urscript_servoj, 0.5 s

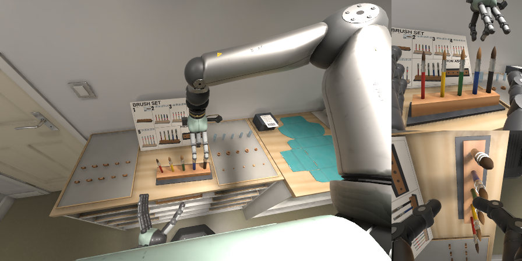R joints 117 19 -114 107 -69 20 -4, 488 -66 240, 0 0 -100, -100 -1 0, 39, tips 0 -29 145, 23 103 129, 0 28 146, -23 98 133. L joints -62 -8 2 119 -40 44 67, 268 94 164, 90 -32 31, -34 -94 0, 126, tips 0 76 145, 23 -74 147, 0 -74 147, -23 -74 147. Torso joints 835. Base. Head -8 48. Camera 130 -11 700, 66 -9 -74, -14 -99 0
servoj([2.0364, 0.3344, -1.9819, 1.8629, -1.2017, 0.3476, -0.0737]) # right
rq_move(176) # right
set_thumb([0.000, -0.029, 0.145]) # right
set_index([0.023, 0.103, 0.129]) # right
set_middle([0.000, 0.028, 0.146]) # right
set_ring([-0.023, 0.098, 0.133]) # right
servoj([-1.0753, -0.1457, 0.0369, 2.0829, -0.6924, 0.7766, 1.1721]) # left
rq_move(0) # left
set_thumb([0.000, 0.076, 0.145]) # left
set_index([0.023, -0.074, 0.147]) # left
set_middle([0.000, -0.074, 0.147]) # left
set_ring([-0.023, -0.074, 0.147]) # left
set_torso([0.835])
set_base([0.000, 0.000, 0.0000])
set_head([-0.1402, 0.8387])

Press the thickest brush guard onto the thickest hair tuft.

servoj([2.0572, 0.4797, -2.0999, 1.7792, -1.1981, 0.3588, -0.3240]) # right
set_index([0.023, 0.102, 0.129]) # right
set_ring([-0.023, 0.105, 0.127]) # right
servoj([-1.0735, -0.1460, 0.0367, 2.0801, -0.6919, 0.7770, 1.1717]) # left
set_middle([0.000, -0.073, 0.147]) # left
set_ring([-0.023, -0.073, 0.147]) # left
set_base([0.000, 0.000, -0.0003])
